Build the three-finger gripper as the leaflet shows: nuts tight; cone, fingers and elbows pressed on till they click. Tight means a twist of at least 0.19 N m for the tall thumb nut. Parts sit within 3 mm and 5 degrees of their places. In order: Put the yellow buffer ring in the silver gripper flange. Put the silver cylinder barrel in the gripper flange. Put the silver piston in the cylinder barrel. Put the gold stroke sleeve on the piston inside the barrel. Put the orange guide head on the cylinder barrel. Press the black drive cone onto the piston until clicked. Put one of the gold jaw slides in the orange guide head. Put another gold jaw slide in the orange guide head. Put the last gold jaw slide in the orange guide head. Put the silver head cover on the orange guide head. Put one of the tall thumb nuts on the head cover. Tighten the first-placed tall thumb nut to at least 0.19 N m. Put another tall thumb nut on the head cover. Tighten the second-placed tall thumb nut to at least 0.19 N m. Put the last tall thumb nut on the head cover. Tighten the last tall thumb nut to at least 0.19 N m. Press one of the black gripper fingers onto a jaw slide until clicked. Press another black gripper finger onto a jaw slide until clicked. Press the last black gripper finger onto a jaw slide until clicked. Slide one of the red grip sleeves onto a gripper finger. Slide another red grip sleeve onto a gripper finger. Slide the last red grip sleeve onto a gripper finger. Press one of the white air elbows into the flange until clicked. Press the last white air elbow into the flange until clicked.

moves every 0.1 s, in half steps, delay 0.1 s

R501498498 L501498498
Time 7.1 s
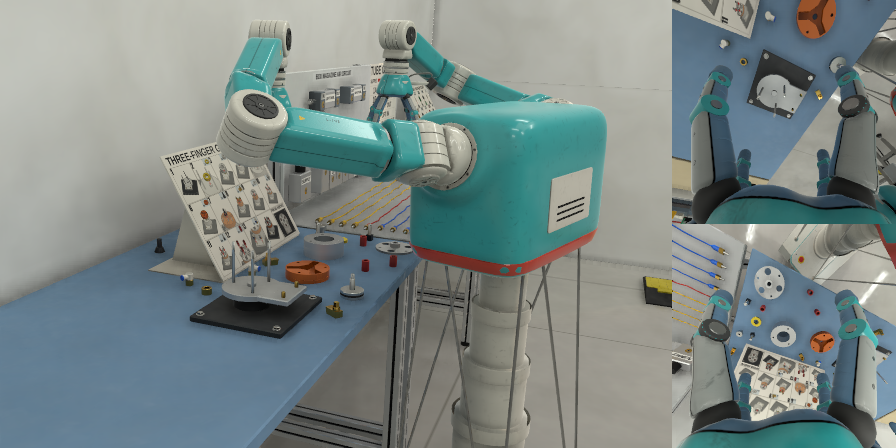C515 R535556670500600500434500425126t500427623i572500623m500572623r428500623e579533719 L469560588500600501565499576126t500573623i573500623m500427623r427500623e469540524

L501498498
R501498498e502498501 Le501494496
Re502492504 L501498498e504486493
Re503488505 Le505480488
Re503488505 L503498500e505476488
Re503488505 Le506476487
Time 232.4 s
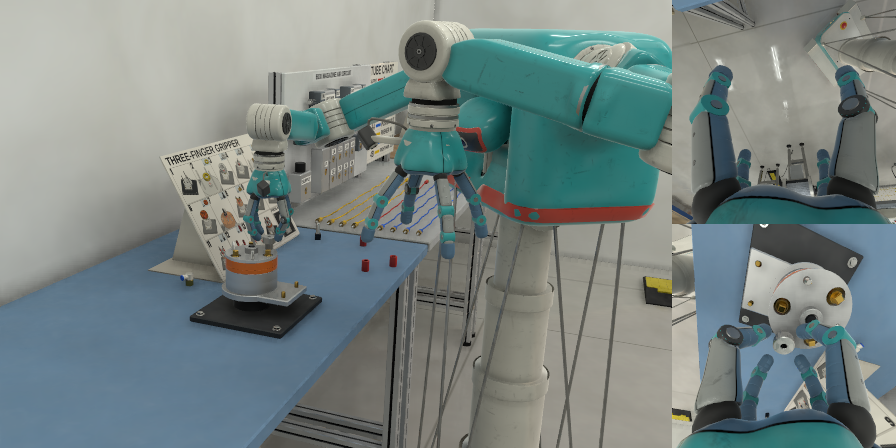C515 R469598579500600500429500570041t500473623i527500623m500527623r473500623e498552645 L529560454500600500477500597126t500573623i573500623m500427623r427500623e588522416

hold
R502500501500500500500
hold
hold
Rt500504500i496500500m500497500r505500500
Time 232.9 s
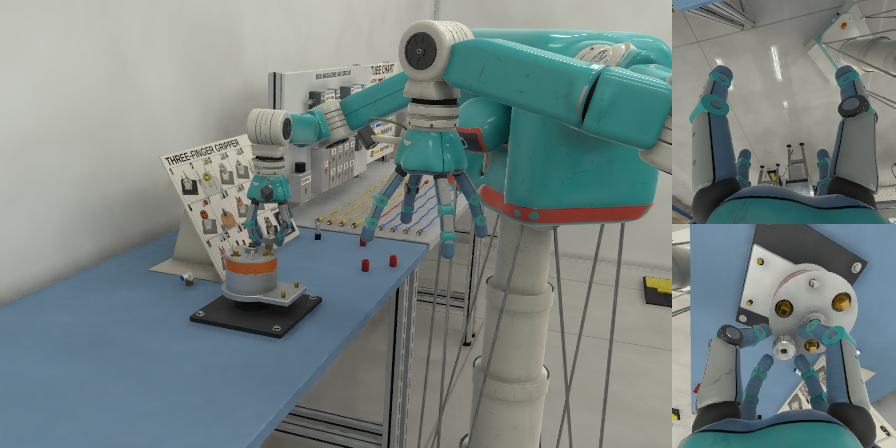C515 R469600579500600500427500568041t500473623i527500623m500527623r473500623e498553646 L529560454500600500477500597126t500573623i573500623m500427623r427500623e588521416

R501496498t500505500i495500500m500496500
Rt500505500r506500500
Rt500505500i495500500m500496500r506500500
Rt500505500i495500500m500496501r506500500
Rt500505500i495500500m500496501r506500500
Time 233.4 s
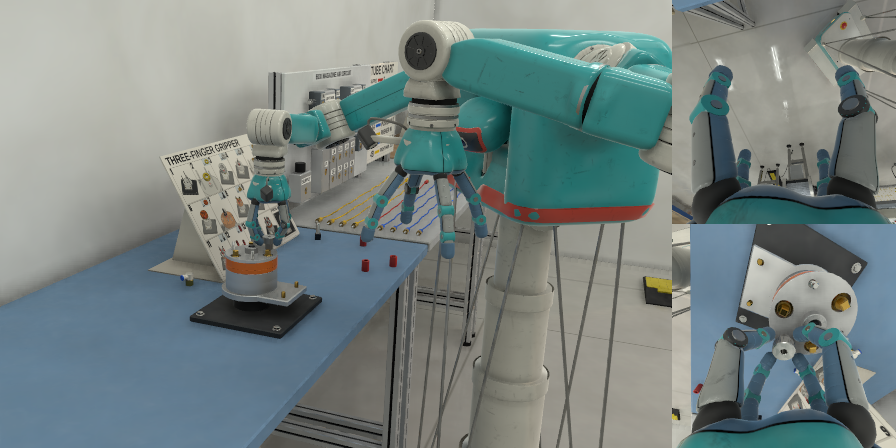C515 R469600579500600500427500568030t500479623i521500623m500522623r480500624e498553645 L529560454500600500477500597126t500573623i573500623m500427623r427500623e588521416

Rt500505500i495500500m500495500r506500500
Rt500505500i495500500m500494499r501500499
Rt500505500i495500500m500494500
Rt500505498i493500497m500493497r510500496
Rt500513492i481500489m500480489r524500488
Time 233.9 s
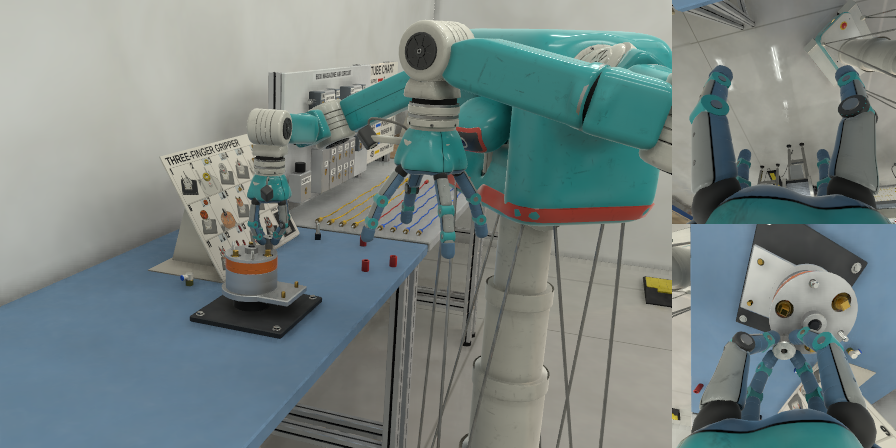C515 R469600579500600500427500568020t500485624i516500624m500518624r481500624e498553645 L529560454500600500477500597126t500573623i573500623m500427623r427500623e588521416

Rt500518488i475500483m500473482r530500482
hold
Rt500519488i473500481m500472481r531500480
Rt500521486i471500478m500469478r533500476
Rt500523484i468500475m500467475r536500473
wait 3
R500494500
hold
hold
R500494500500514500500
R500494500500532500500
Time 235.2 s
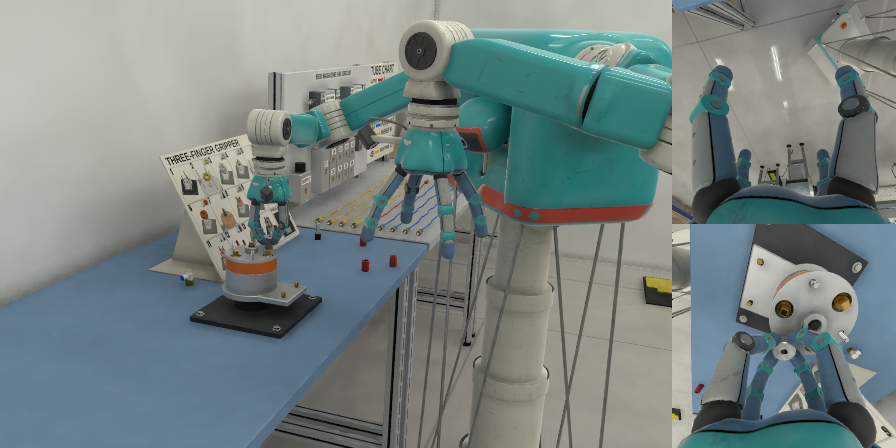C515 R469600579500600500428500569017t500486622i514500622m500517623r484500623e498553645 L529560454500600500477500597126t500573623i573500623m500427623r427500623e588521416

R500494500500538500500
R500494500500540500500
R500494500500540500500
R500494500500538500500
R500494500502526501500
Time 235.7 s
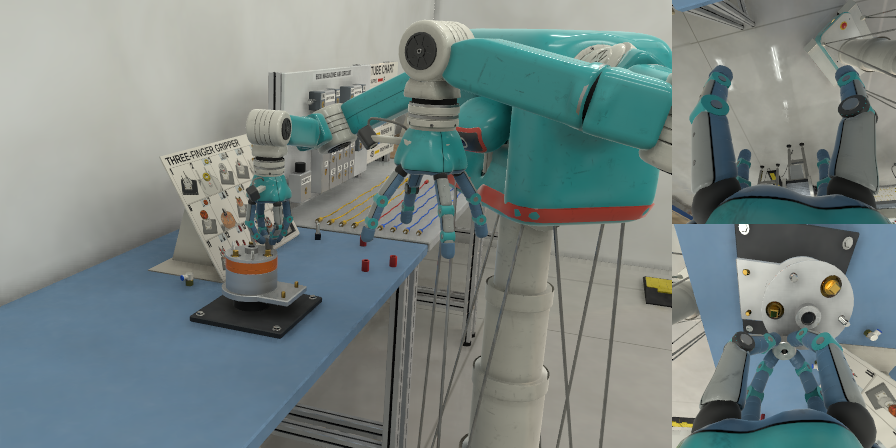C515 R469600579500600500452500588017t500486622i514500622m500516623r484500623e499555644 L529560454500600500477500597126t500573623i573500623m500427623r427500623e588521416

hold
hold
R500494500499516502500
R500494500499530502500
R500494500500536500500
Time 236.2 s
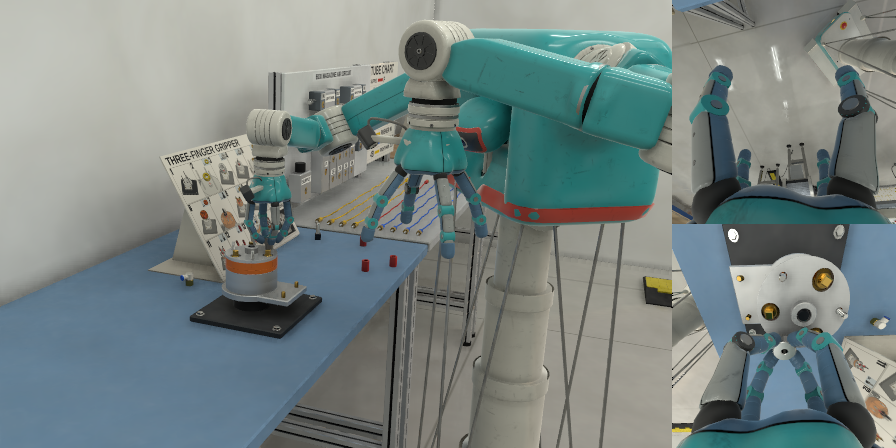C515 R469600579499600501466499594017t500486622i514500622m500516623r484500623e500557644 L529560454500600500477500597126t500573623i573500623m500427623r427500623e588521416

R500494500500536500500
R500494500500536500500e501502498
R500494500500534500500
R500494500500522500500
hold
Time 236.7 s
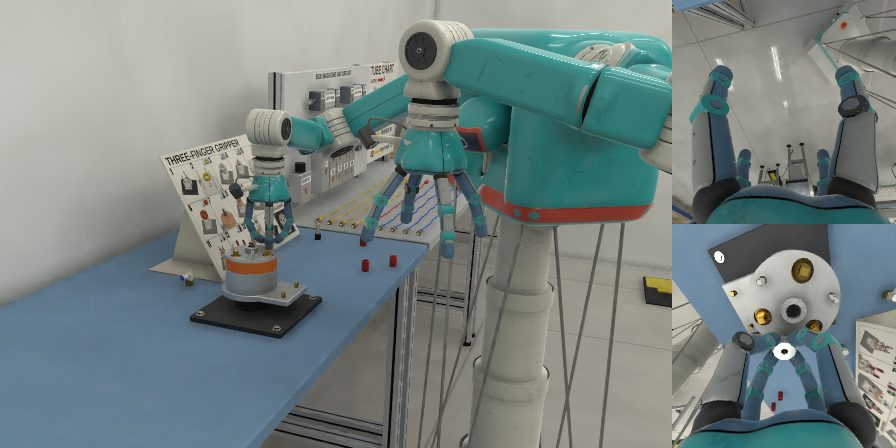C515 R469600579500600501491499600018t500486622i514500622m500517623r484500624e501558643 L529560454500600500477500597126t500573623i573500623m500427623r427500623e588521416

R500494503500506500500i469500476m499466475
Rt500521486i470500477m499465475
Rt500516490i477500484m499472483r529500482
Rt500506497i491500496m499489496r511500495
Rt500499500i501500500m500501500r500500499
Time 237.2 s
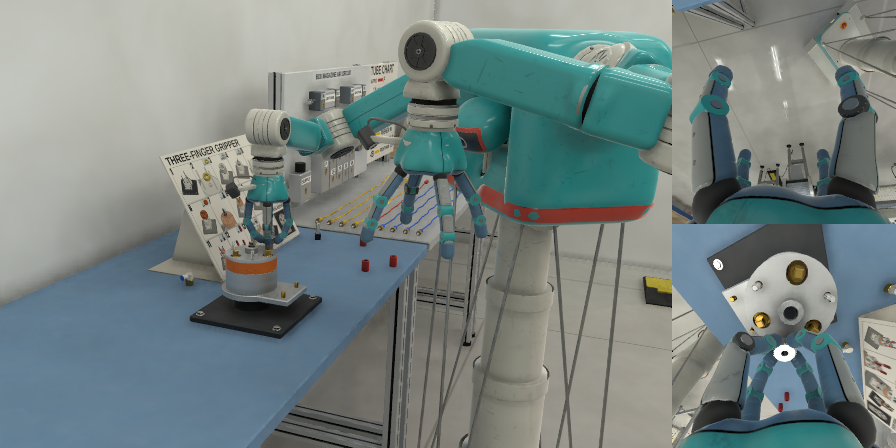C515 R469600579500600500496500600018t500487622i513500622m500519623r482500624e501558643 L529560454500600500477500597126t500573623i573500623m500427623r427500623e588521416

Rt500498500i502500500m500502500r499500500
R505496504t500497499i503500499m500503499r498500499
Rt500497499i504500499m500504499r498500499
Rt500488500i513500500m500510500r490500499
Rt500487501i513500501m500507500r491500499
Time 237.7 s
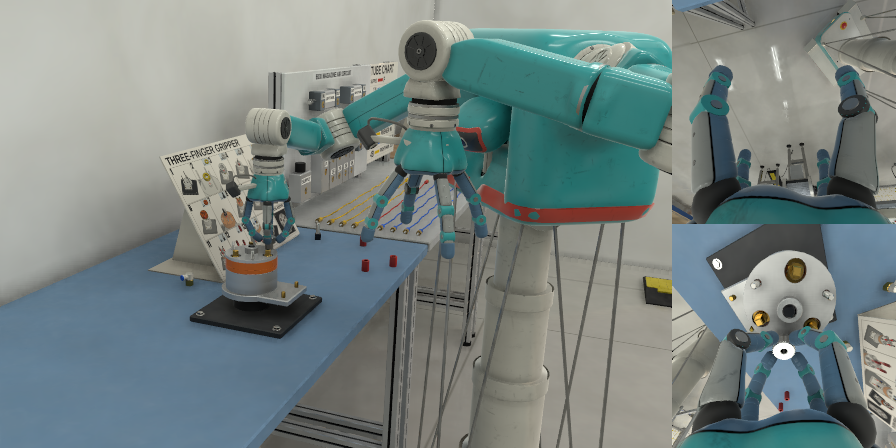C515 R469600579500600501497499600031t500480622i519500622m500524623r477500624e501558643 L529560454500600500477500597126t500573623i573500623m500427623r427500623e588521416

Rt500491501i509500501r494500499
Rt500497501m500501500r498500500
hold
R503488500
R503480500
R500466500
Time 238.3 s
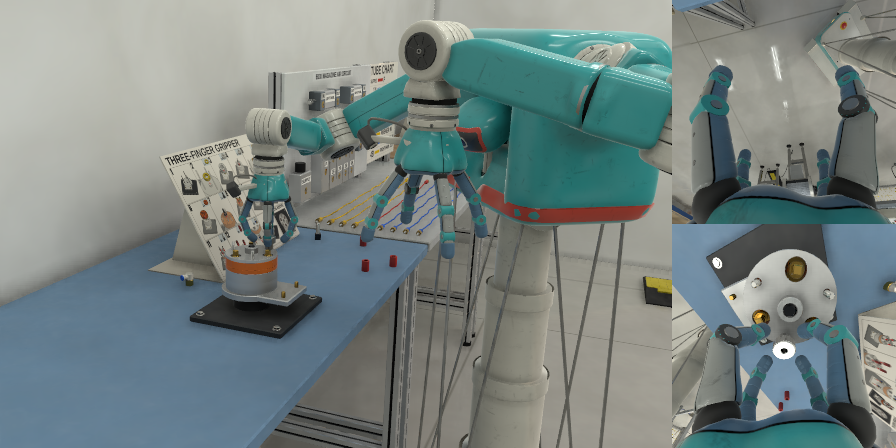C515 R469599579500600501496499600044t500471623i528500623m500528623r471500623e501558643 L529560454500600500477500597126t500573623i573500623m500427623r427500623e588521416

R500458500
R502462501
R502472501
hold
hold
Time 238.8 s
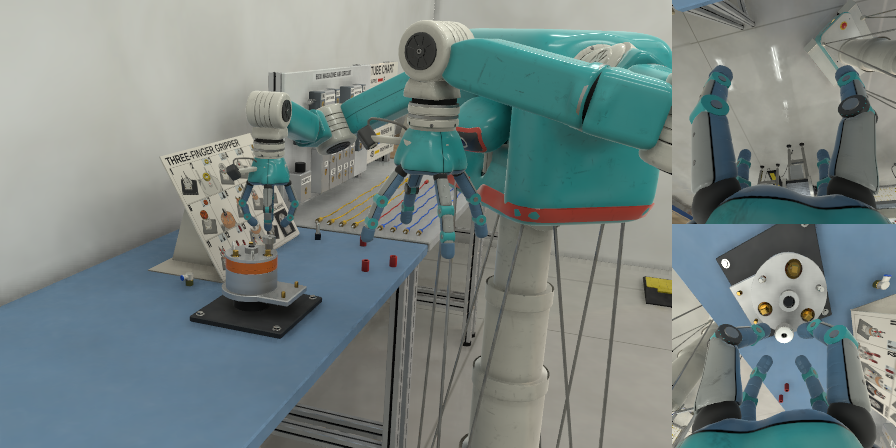C515 R469591579500600500496500600044t500471623i528500623m500529623r471500623e499555643 L529560454500600500477500597126t500573623i573500623m500427623r427500623e588521416

hold
hold
hold
R503498500
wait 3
B498500497
B494500489
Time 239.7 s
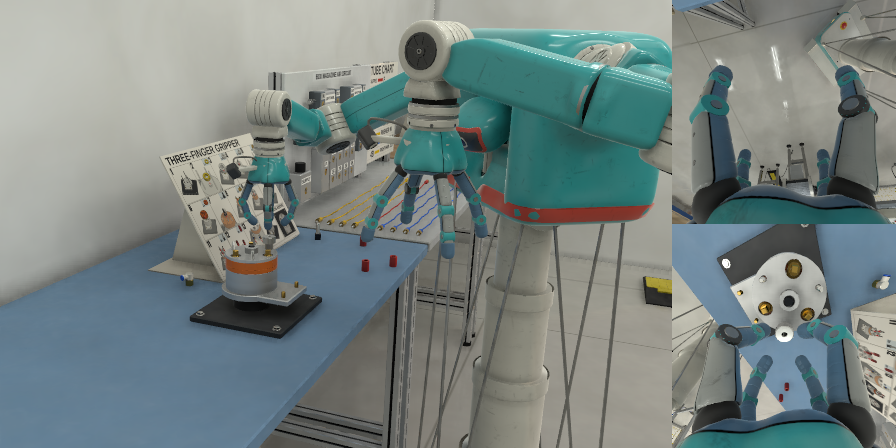C515 R469591579500600500496500600044t500471623i528500623m500529623r471500623e499555643 L529560454500600500477500597126t500573623i573500623m500427623r427500623e588521416

B488500476
B481500463
R505496504 L505496504 B474500451
R505496504 B469499439
B465498427
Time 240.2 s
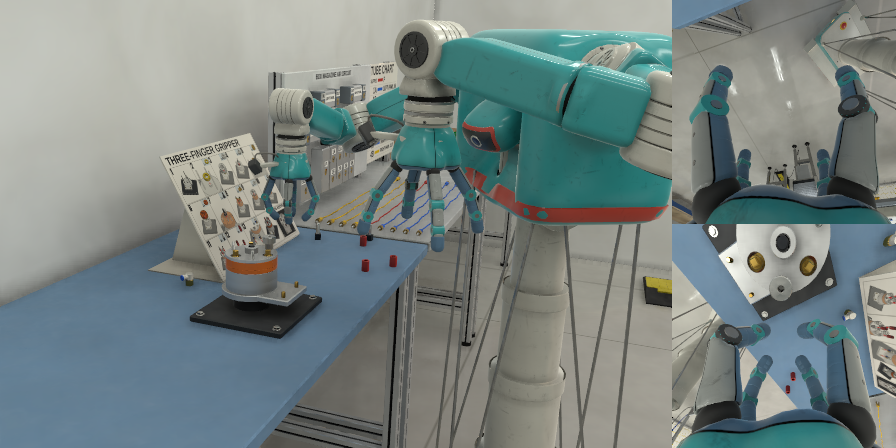C515 R481591592500600501506499600044t500471623i528500623m500529623r471500623e514555651 L529560462500600500487500599126t500573623i573500623m500427623r427500623e584521417

L500498500 B461498415
R502496501 L500496500 B459498404
L502496501 B457497397
B457496396
R500498500 L499498502500502500500 B457494396
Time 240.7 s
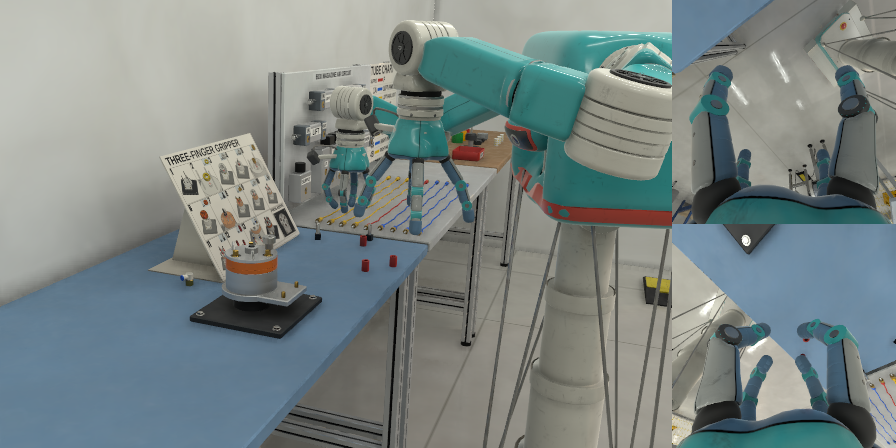C515 R516591620500600500532500595044t500471623i528500623m500529623r471500623e566555669 L527560482500600500512500599126t500573623i573500623m500427623r427500623e568522424

B459493399
B462491405
B466490413
L500498497 B471488422
B477487433
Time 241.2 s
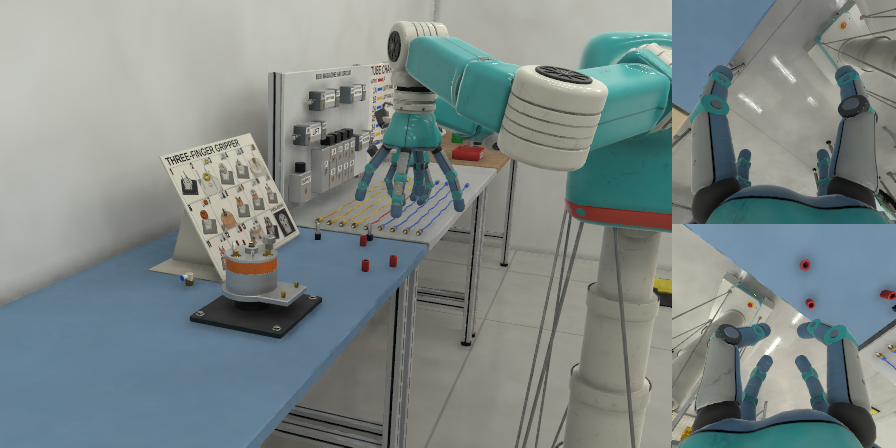C515 R547591636500600500552500585044t500471623i528500623m500529623r471500623e607555673 L528560499500600500535500594126t500573623i573500623m500427623r427500623e555522434

B484485445
R498498499 B491484458
R497498500 L497498500500498500500 B500483473
R496498499 L498498499 B511482487
B523482503
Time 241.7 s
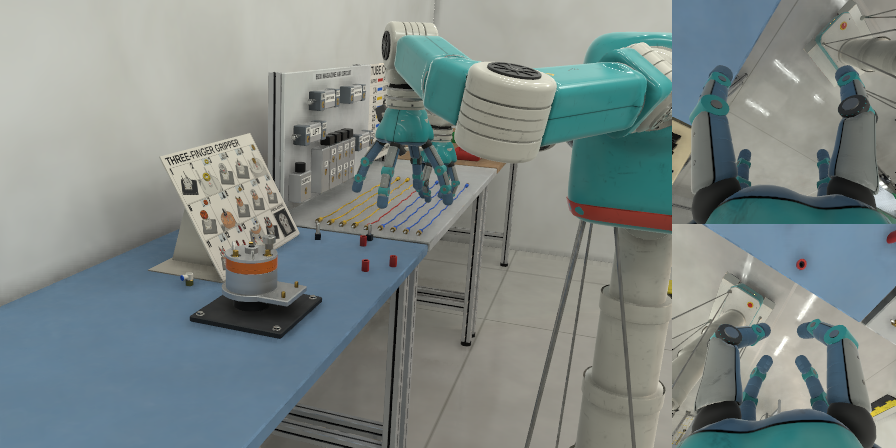C515 R560591644500600501562500579044t500471623i528500623m500529623r471500623e622555674 L525560510500600500545500589126t500573623i573500623m500427623r427500623e546522441

R494500500500500500500 L497498500 B533483518
B542484521
B550485522
L502498501 B558486523
B564487523
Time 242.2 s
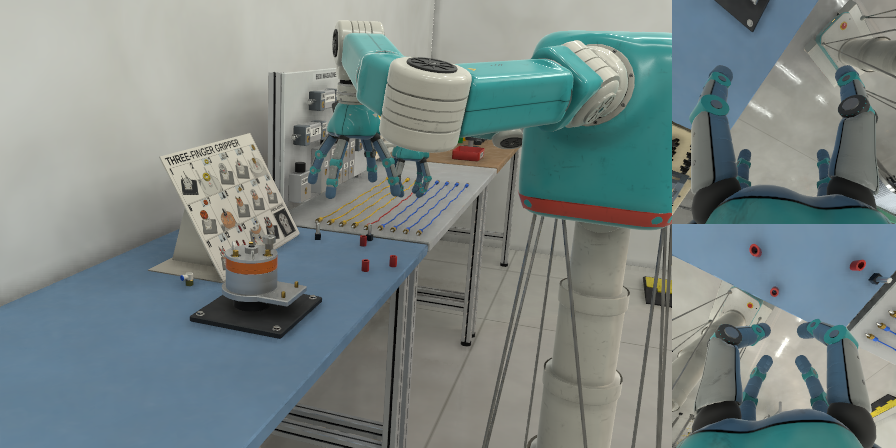C515 R542591656500600501563500578044t500471623i528500623m500529623r471500623e609555683 L505560522500600500547500589126t500573623i573500623m500427623r427500623e526521453

B568488523
B570489523
B571491523
R501496498 B569492523
B566493524
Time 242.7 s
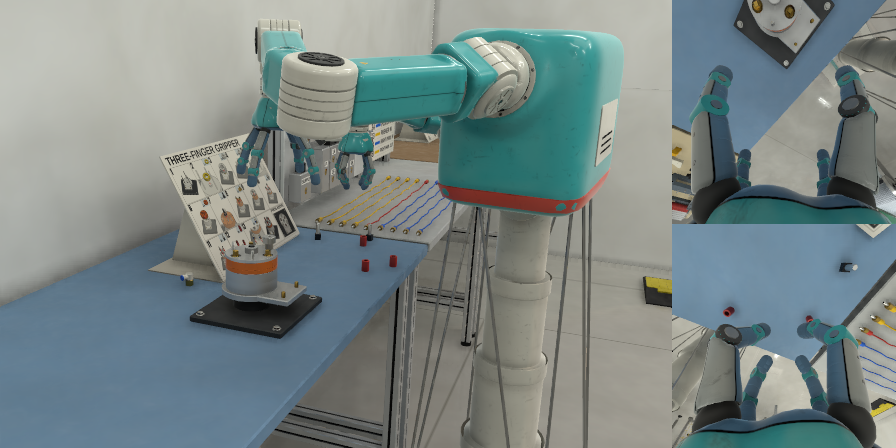C515 R510591673500600500563500578044t500471623i528500623m500529623r471500623e578555700 L473560539500600500547500589126t500573623i573500623m500427623r427500623e495521470

B562494524
B555495524
B548496524
B539496523
B529497521
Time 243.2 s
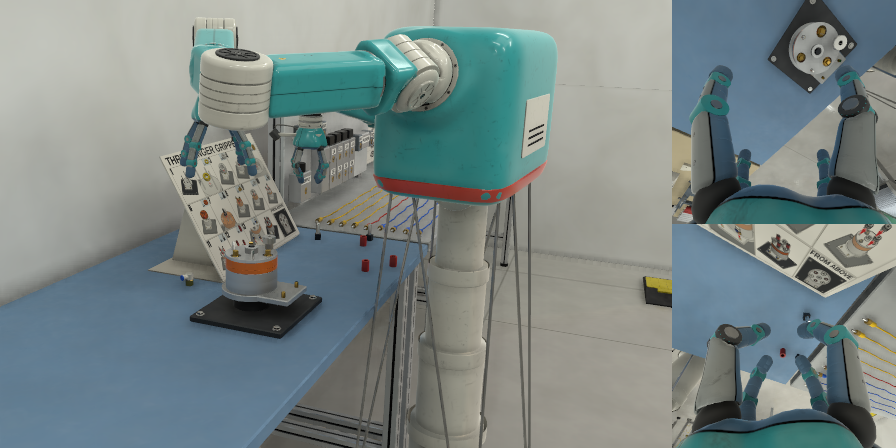C515 R484591686500600500563500578044t500471623i528500623m500529623r471500623e550555714 L447560553500600500546500589126t500573623i573500623m500427623r427500623e469521484

B519497520
B509497517
B502498515
B498498515
L501496498 B496499519
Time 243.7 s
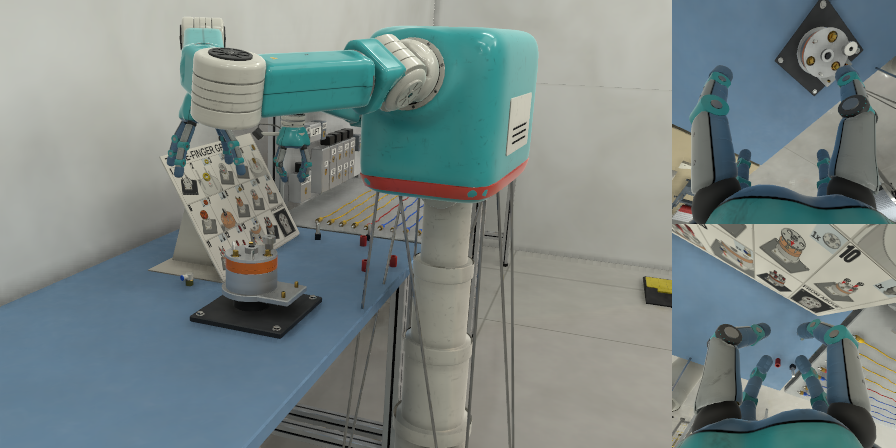C515 R475591686500600500559500581044t500471623i528500623m500529623r471500623e538555718 L445560551500600500542500591126t500573623i573500623m500427623r427500623e466521484

B495500526
L501498498 B493501533
B492502540
R501496498 B491503547
L501496498 B490504556
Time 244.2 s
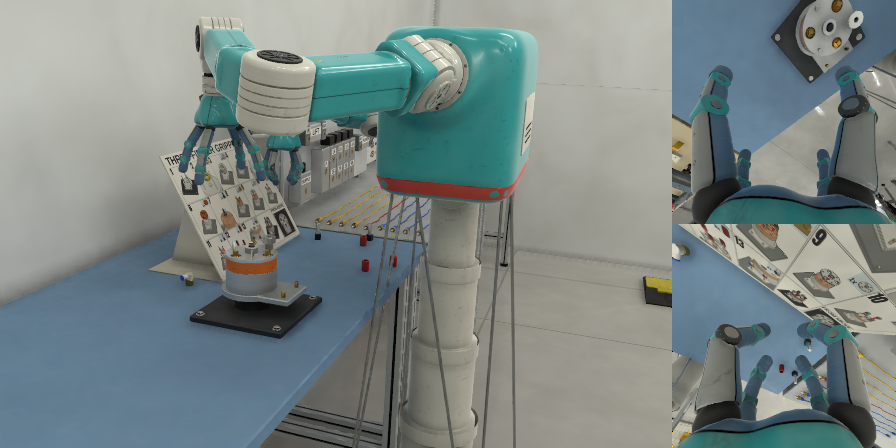C515 R469591675500600501549500587044t500471623i528500623m500529623r471500623e528555715 L455560537500600500531500595126t500573623i573500623m500427623r427500623e482521475

R500498497 B489505564
B489507571
L501498498 B488508578
L501498498 B487510586
R501496498 B486511595
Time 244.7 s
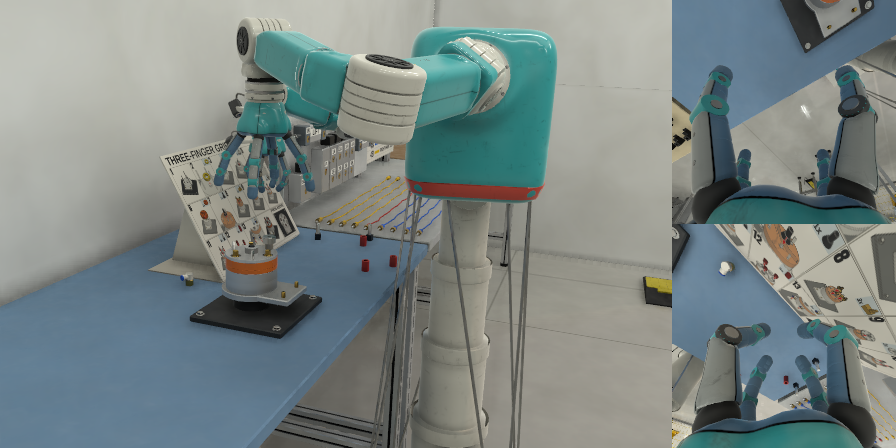C515 R461591654500600501530500595044t500471623i528500623m500529623r471500623e511555706 L476560516500600500510500599126t500573623i573500623m500427623r427500623e515521462

R501496498500498500500 B486513600
L503496500 B487515606
R498498499 B488517611
B488518613
B489521613
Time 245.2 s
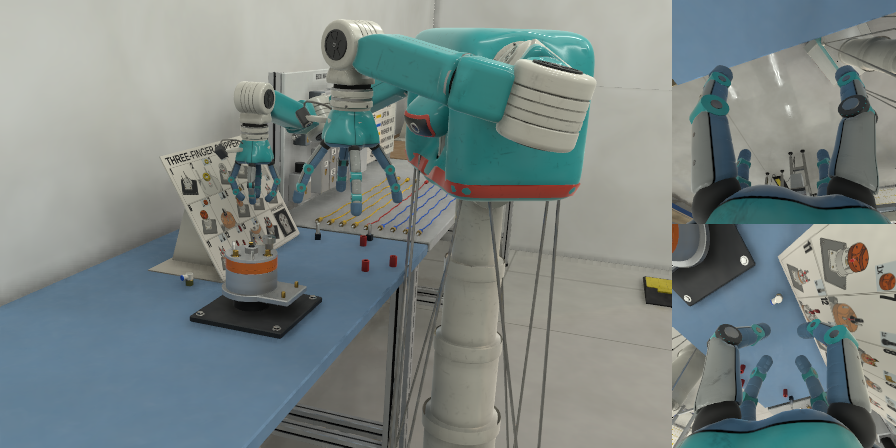C515 R457591624500600500502500600044t500471623i528500623m500529623r471500623e492555689 L510560497500600500483500598126t500573623i573500623m500427623r427500623e561521455

R502496501 B489523611
B490525606
L498498499 B490527603
B490529598
B490531591
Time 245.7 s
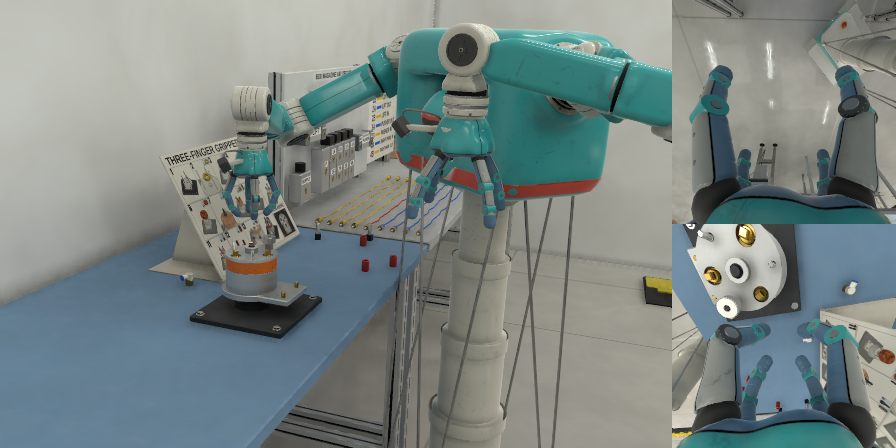C515 R460591590500600500470499595044t500471623i528500623m500529623r471500623e472555659 L551560485500600500453500588126t500573623i573500623m500427623r427500623e618521464

B491533588
B492535581
B493537567
B494539556
R500498503 L499496502 B494540548
